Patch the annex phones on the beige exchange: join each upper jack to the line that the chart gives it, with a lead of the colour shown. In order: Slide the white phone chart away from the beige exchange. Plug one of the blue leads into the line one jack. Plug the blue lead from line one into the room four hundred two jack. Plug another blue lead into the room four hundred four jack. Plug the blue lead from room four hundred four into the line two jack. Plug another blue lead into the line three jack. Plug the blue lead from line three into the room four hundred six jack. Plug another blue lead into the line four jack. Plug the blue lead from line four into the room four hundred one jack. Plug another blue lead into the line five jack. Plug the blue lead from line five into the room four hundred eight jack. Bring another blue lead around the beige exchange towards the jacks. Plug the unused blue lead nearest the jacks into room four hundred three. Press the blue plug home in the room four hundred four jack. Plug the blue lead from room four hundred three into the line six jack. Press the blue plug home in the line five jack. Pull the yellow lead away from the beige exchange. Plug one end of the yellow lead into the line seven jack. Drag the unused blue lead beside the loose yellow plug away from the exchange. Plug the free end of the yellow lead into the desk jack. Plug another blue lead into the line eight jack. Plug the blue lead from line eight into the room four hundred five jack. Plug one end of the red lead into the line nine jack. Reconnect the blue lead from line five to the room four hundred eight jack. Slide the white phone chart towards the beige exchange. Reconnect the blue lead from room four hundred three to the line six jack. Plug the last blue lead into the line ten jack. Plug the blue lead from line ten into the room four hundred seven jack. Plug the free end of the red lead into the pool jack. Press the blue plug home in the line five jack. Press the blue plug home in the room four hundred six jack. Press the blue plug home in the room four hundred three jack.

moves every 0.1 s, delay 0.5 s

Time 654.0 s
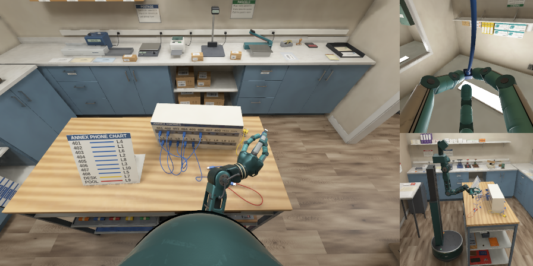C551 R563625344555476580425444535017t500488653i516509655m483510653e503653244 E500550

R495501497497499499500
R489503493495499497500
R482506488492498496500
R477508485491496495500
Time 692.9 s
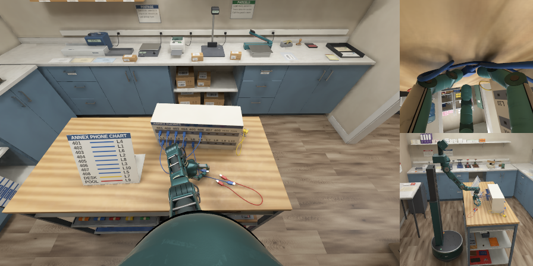C551 R507705350569568525516452586027t500484654i525514653m482510653e488636290 E500550

R500501503500500501500
R500500504
hold
hold
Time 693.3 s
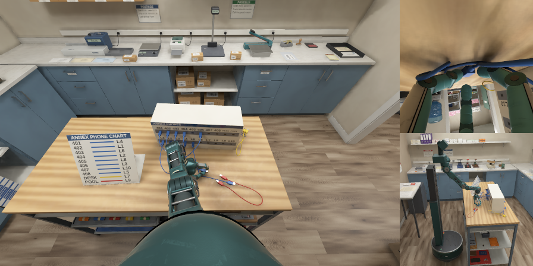C551 R506705350569569520522453585027t500484654i525514653m482510653e487633294 E500550

hold
R501500501
R501500501500499499500
R502500503500498499500
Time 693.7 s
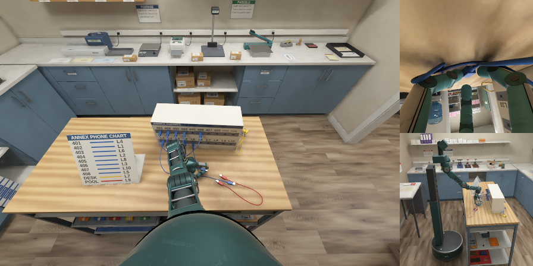C551 R506705352569570520523453585027t500484654i525514653m482510653e487631297 E500550

R502500503500497499500
R503500504500497499500
R503500503500498499500
R503500503500498499500
R502500503500498499500
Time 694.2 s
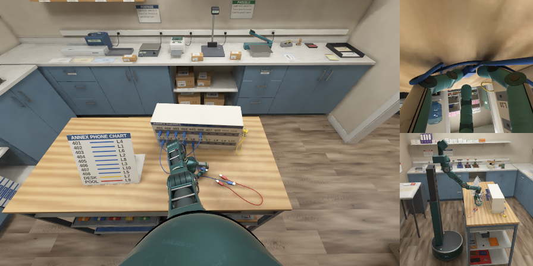C551 R506705352569569521522453585027t500484654i525514653m482510653e487630297 E500550

R502500503501498499500
R502500503501498499500
R502500502
R501499501500499500500
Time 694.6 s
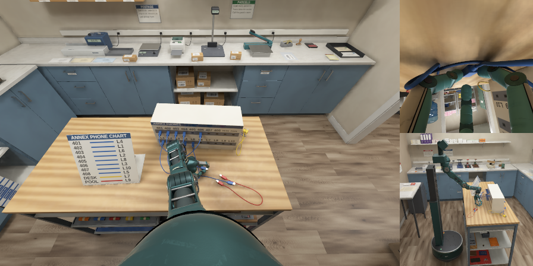C551 R507705353569568523518452586027t500484654i525514653m482510653e487630297 E500550

R501499500500499500500
R501500500
hold
hold
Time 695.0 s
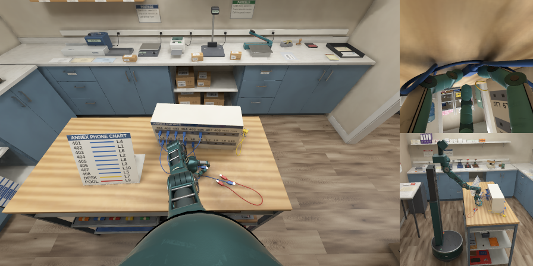C551 R508705355569567526515451586027t500485654i525514653m482510653e487630297 E500550

hold
Re500504499
R500499500e501511496
Re501519493
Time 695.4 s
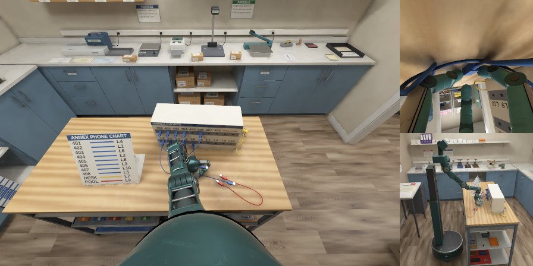C551 R508705355569567527513451586027t500484654i525514653m482510653e487631297 E500550

Re502523493
R500500500e501524493
Re501522495
R500500500e500518497
Re500512498
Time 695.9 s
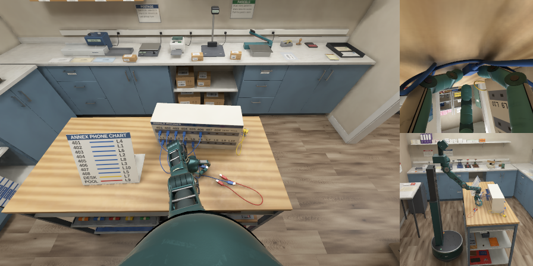C551 R508704355569567527513451586027t500484654i525514653m482510653e487632296 E500550

R500501500
hold
R500500500
hold
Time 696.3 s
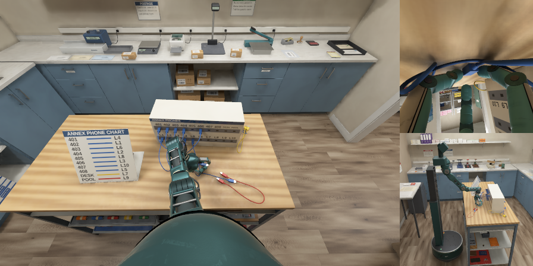C551 R508697355569567527513451586027t500484654i525514653m482510653e488634293 E500550

hold
Rt500496500i497498500m502499500
Rt500496499i494496500m507496500
Rt500498499
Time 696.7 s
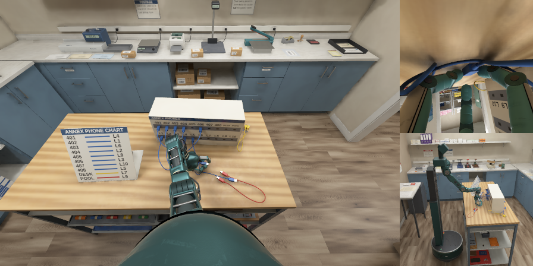C551 R508695355569567527513451586027t500484654i525514653m482510653e488635292 E500550

Rt500500499
hold
hold
hold
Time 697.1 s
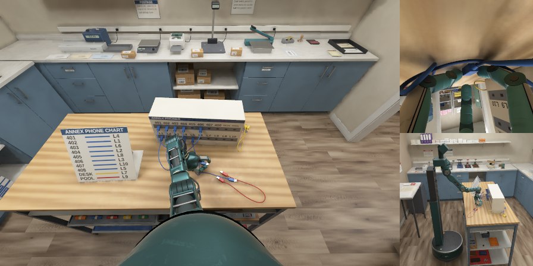C551 R508695355569567527513451586026t500482654i523514653m483510653e488635292 E500550

hold
hold
Ri503502500
hold
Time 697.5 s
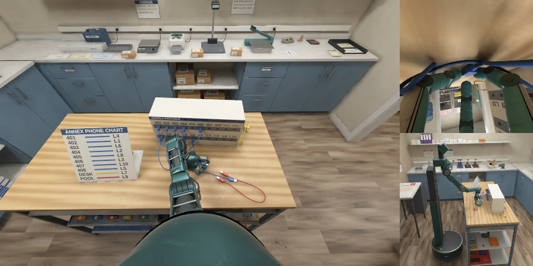C551 R508695355569567527513451586019t500482652i519511653m489506653e488635292 E500550

hold
hold
hold
hold
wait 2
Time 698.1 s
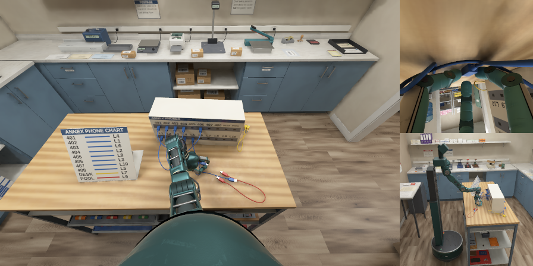C551 R508695355569567527513451586020t500482652i521512653m489506653e488635292 E500550

hold
R499500501499501500500
R499500501498501500500
R498499501497502500500
R498499501497502500500
R497499502496502501500
R497500502496503501500
R497500503496503501500
R497500502495503501500
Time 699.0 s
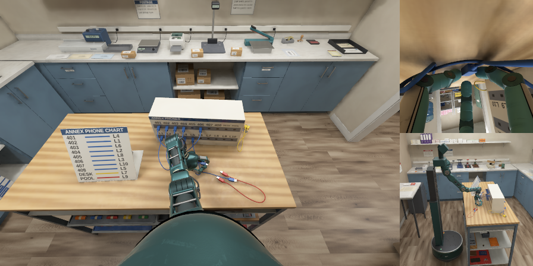C551 R508695355569567526514452587021t500482652i522513653m489506653e488634294 E500550

R497500501495503501500
R497500501496502500500e497484515
R499500500498501500500
R499500500
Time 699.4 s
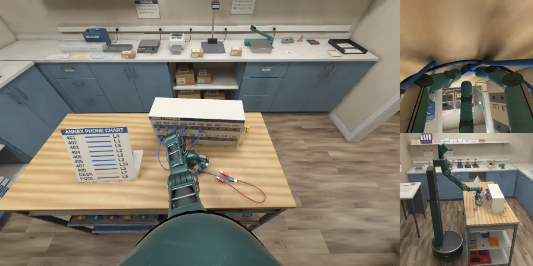C551 R507694356569569520517457589021t500482652i522513653m489506653e487629298 E500550

hold
hold
R499501500
hold
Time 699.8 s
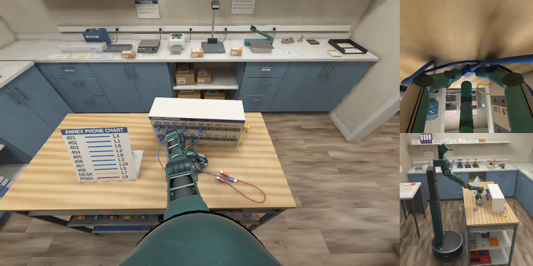C551 R506694356570570513521463590021t500482652i522513653m489506653e485622305 E500550

R499501501
hold
Ri502501499
hold
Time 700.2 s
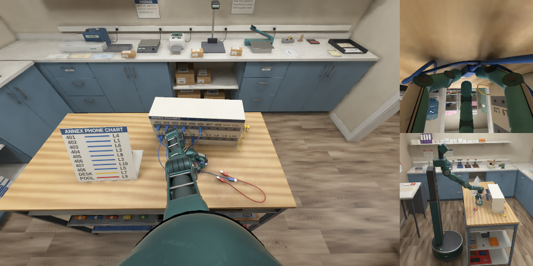C551 R506694356570571513521463591021t500482652i522513653m489506653e485621306 E500550

Rt500510500i495497500
Ri489494499
Ri489494499
Rt500507499i488493498
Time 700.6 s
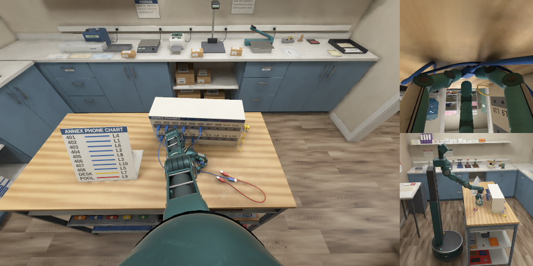C551 R505694356570571513521463591020t500482652i521512653m489506653e485620307 E500550

Rt500510497i487493497
Rt500513495i487493496
Rt500516492
Rt500517490
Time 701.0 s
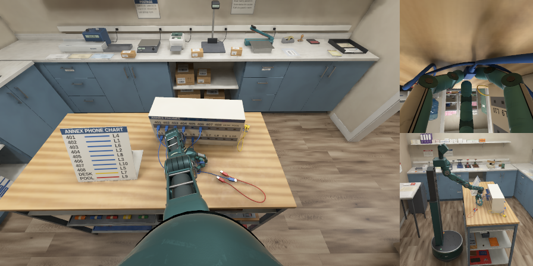C551 R505694356570571513521463591014t500488653i519511653m489506653e485620307 E500550

hold
hold
hold
hold
